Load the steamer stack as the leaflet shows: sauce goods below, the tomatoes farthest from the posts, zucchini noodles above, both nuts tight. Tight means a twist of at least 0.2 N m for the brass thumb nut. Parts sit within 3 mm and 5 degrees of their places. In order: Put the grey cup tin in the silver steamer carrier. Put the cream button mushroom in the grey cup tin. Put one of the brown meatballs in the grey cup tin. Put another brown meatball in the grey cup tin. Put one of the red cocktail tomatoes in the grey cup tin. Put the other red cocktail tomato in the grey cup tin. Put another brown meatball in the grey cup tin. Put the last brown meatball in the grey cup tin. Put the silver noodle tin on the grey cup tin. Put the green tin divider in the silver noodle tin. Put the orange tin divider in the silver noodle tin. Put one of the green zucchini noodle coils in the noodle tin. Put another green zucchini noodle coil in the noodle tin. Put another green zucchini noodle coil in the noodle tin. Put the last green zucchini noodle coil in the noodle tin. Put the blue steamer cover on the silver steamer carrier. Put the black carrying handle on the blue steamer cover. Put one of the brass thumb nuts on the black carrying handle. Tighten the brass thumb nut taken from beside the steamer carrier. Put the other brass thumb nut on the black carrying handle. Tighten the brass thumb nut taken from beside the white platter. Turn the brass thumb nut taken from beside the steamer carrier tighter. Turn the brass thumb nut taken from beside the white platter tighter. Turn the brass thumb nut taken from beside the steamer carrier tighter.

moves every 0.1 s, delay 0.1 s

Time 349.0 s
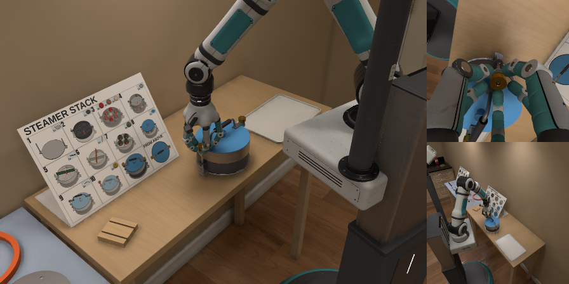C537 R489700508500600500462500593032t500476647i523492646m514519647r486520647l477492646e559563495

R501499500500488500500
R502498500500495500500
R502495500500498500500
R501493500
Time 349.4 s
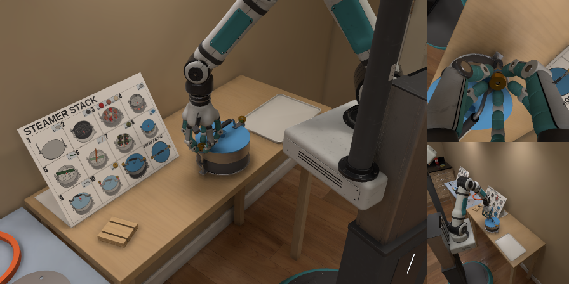C537 R490700508500600500448500586032t500476647i523493646m514519647r486520647l477492646e559563495

R501491500
R501490500
R502489500
R502488499
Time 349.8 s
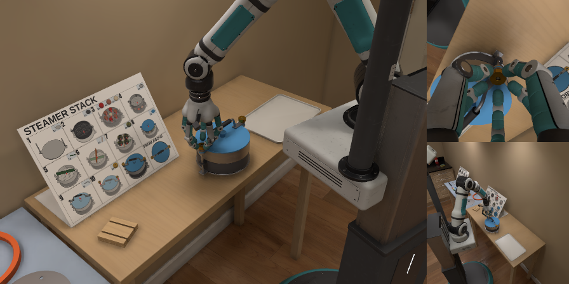C537 R489696508500600500448500585032t500476647i523493646m514519647r486520647l477492646e562562494

R501492499
R501497500
hold
hold
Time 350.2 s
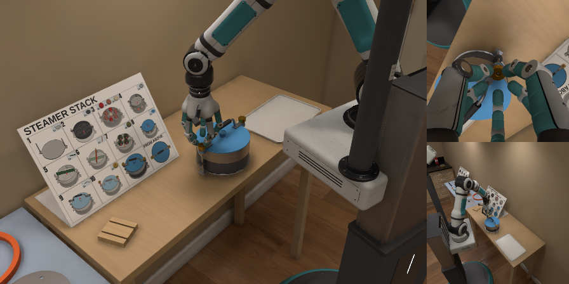C537 R489694508500600500448500585032t500476647i523493646m514519647r486520647l477492646e563561494

R502492500t500498500i502499500m501502500r499501500l499500500
R502485499t500495500i505498500m503505500r497504500l495499500
R504479499t500492500i508497500m505507500r495507500l492497500
R507475498t500490500i510497500m506509500r493509500l490497500
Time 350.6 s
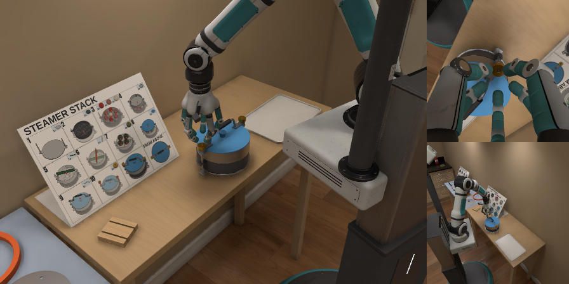C537 R490688508500600500448500585040t500471647i527491646m517522647r484522647l473492646e567559493

R510473498t500489500i511497500m507510500r493510500l489496500
R512472497t500489500i512496500m507510500r493510500l488496500
R514472496t500489500i512496500m507510500r493510500l488496500
R516472495t500489500i512496500m507510500r493510500l488496500
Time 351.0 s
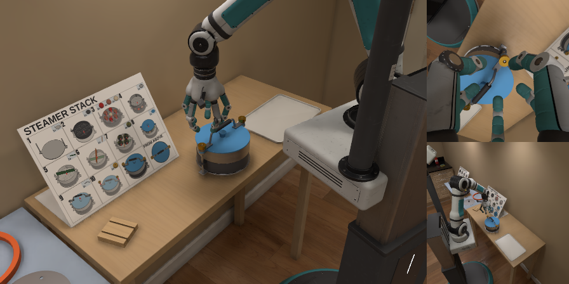C537 R495676507500600500448500585068t500458647i540487646m524534647r476534647l460487646e577555491

R517475495t500488500i511496500m507510500r493510500l489496500
R515479496t500488500i511496500m507510500r493510500l489496500
R512485497i509497500r494507500l491497500
R508490498
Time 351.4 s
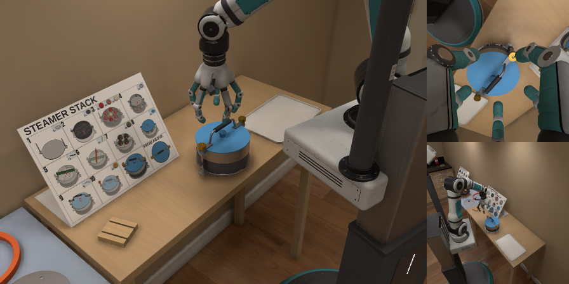C537 R501667505500600500448500585095t500444647i552483647m532545647r468545647l448483647e587552489

R505494499m502502500
Rl499500500
hold
hold
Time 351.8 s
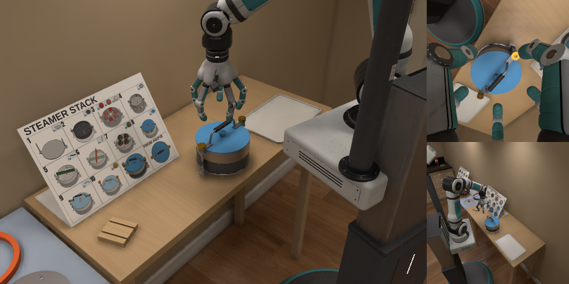C537 R502666505500600500448500585099t500443647i555482646m534546647r466546647l445482647e589552489

hold
hold
hold
hold
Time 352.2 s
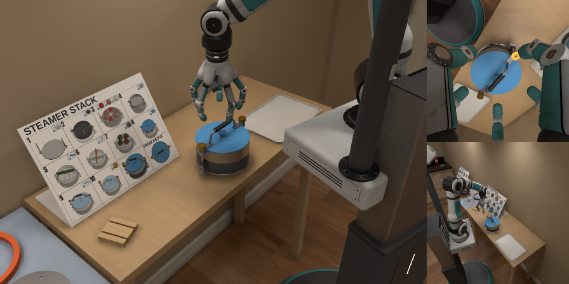C537 R502666505500600500448500585099t500443647i555482646m534546647r466546647l445482647e589552489

hold
hold
hold
hold
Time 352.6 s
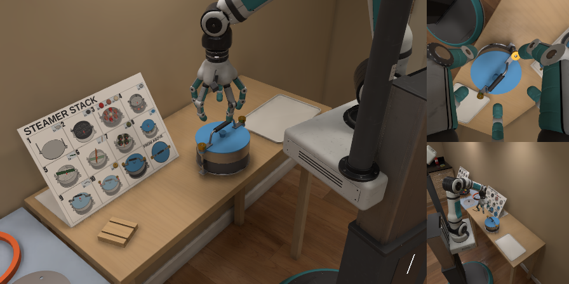C537 R502666505500600500448500585099t500443647i555482646m534546647r466546647l445482647e589552489

done
